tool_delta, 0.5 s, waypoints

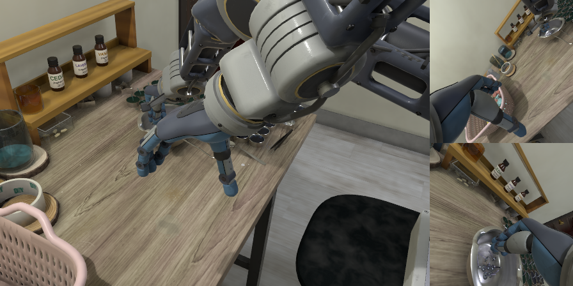R -115 521 809, -7 99 12, -54 -14 83, 0, tips 13 34 106, 19 42 106, 3 40 106, -10 38 103. L -12 308 363, 0 100 0, 89 0 -45, 81, tips 13 10 103, 18 -89 104, 3 -89 105, -11 -90 102. Camera 584, 3 59 81, 100 -5 0

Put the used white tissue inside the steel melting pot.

R501498516500500500513t500491499i500513501m500516501r499516500 L500500500
